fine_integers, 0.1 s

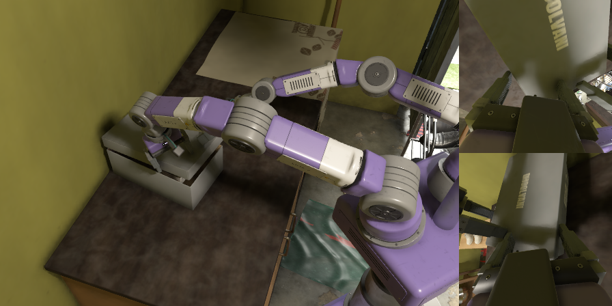R 540 373 176, 24 73 -64, 73 -57 -38, 94. L 490 501 176, 8 -24 -97, 3 -97 24, 94. Camera -306 718 1082, 60 -30 -74, -45 -90 0
54018,37299,17562,-22139,-8529,-7074,9400,48953,50132,17616,28995,551,1061,9400

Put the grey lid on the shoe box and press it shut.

53260,37956,16815,-21909,-8563,-6926,9400,48964,49491,16710,28818,307,1057,9400
